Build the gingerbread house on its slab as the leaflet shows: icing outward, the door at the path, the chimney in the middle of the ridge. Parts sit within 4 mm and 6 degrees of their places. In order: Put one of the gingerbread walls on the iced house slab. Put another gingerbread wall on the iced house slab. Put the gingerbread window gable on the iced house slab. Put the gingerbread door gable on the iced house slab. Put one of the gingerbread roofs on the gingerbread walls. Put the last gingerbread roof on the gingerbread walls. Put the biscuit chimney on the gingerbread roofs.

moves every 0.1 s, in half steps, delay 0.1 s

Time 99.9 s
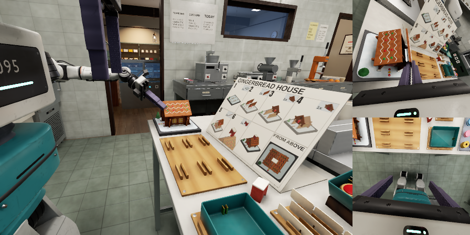C520 R466512332500600502516502401128e478469261 L486561433577553465518430431005e360521441

L499504502
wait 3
L500500500
L500502500
L499502502
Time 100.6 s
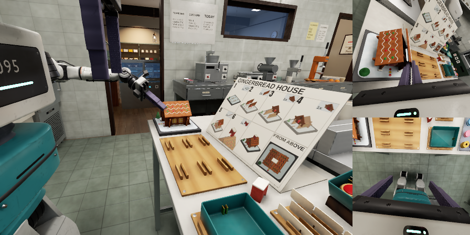C520 R466512332500600502516502401128e478469261 L486562433577553465518430431005e360521441

L499502504
L501504504
L501504503498500499500
L499502502
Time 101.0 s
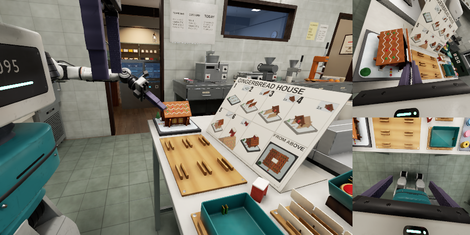C520 R466512332500600502516502401128e478469261 L486562434577553465518430431005e360521441

L499502502
L499504502
L499504502
L501504503
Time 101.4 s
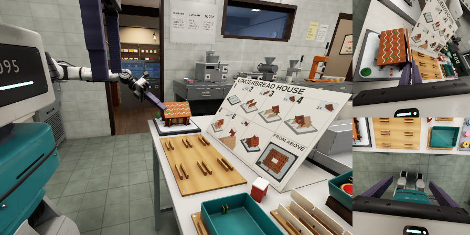C520 R466512332500600502516502401128e478469261 L486563435577553465517429432005e360521441

L501504503
L499502502
L499502502
hold
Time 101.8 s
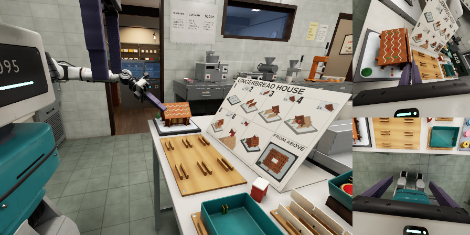C520 R466512332500600502516502401128e478469261 L486564435577553465517429432005e361521441

L500502500
L500502500
hold
L500502500
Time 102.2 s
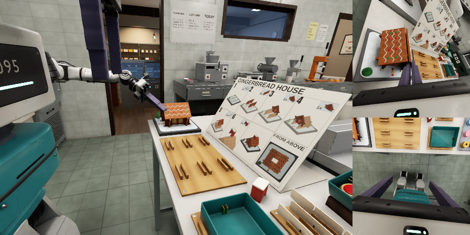C520 R466512332500600502516502401128e478469261 L486564435577553465517429432005e361521441

hold
L500502500
hold
L500502500
hold
L500504500
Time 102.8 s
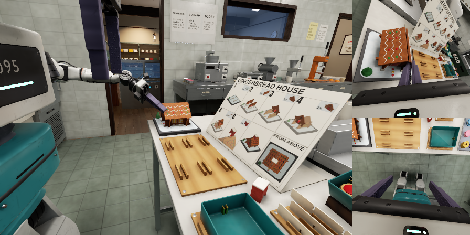C520 R466512332500600502516502401128e478469261 L486565435577553465517429432005e361521441

hold
L500500500500500500500
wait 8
L500502500
hold
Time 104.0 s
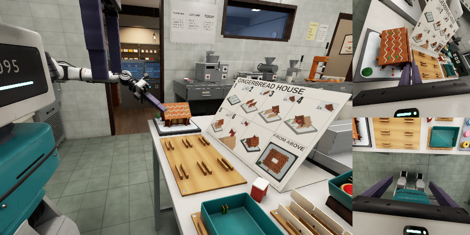C520 R466512332500600502516502401128e478469261 L486565435577553465517429432005e360521441

L500504500
hold
hold
L500500500500500500500
hold
hold
hold
L500500500500500500515
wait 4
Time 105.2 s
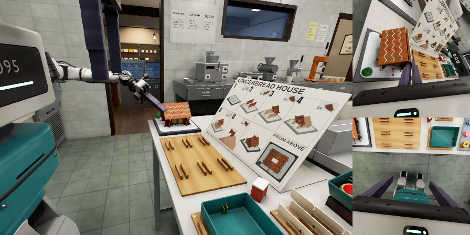C520 R466512332500600502516502401128e478469261 L486565435578552465517429432005e360521441

hold
hold
hold
L493498502
L484496503499500502500
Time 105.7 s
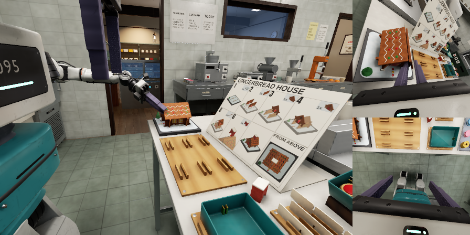C520 R466512332500600502516502401128e478469261 L485565435578552465517429432020e360521441

L480496501
L481494500
L482492502
L482492502
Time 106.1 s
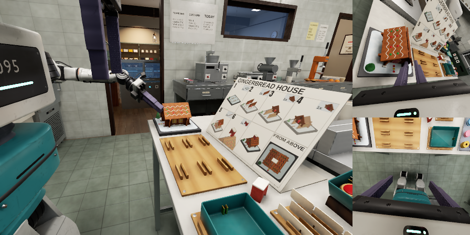C520 R466512332499600502516502401128e478469261 L481563436577553465517429432020e357521440

L480494503500502500500
L480494501502502501500
L487494493506506500500
L493492483511514500500
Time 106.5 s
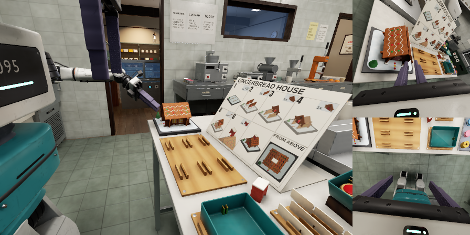C520 R466512332499600502516502401128e478469261 L477562436577553464517430431020e354522438

L499492474513516500500
L505494468512516502500
L510494465512516502500e519498511
L514494460513518500500
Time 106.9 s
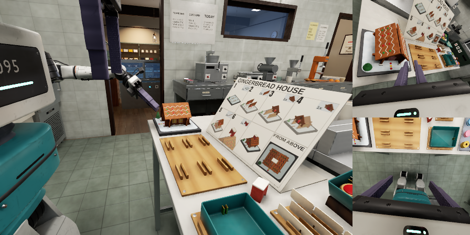C520 R466512332500600502516502401128e478469261 L477560430572557461508437423020e355521438

L520494456511516500500
L524496456511516500500
L528496451513516500500
L532496448513516500500
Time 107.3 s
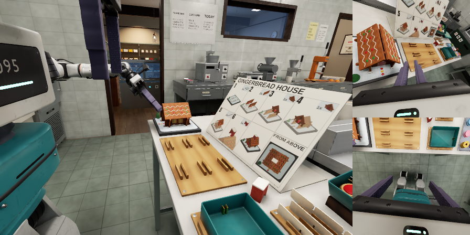C520 R466512332500600502516502401128e478469261 L482559420566561457498444417020e361519442

L536496441513516500500
L539496438513516500505
L542498436513516500500
L544502437513516500511
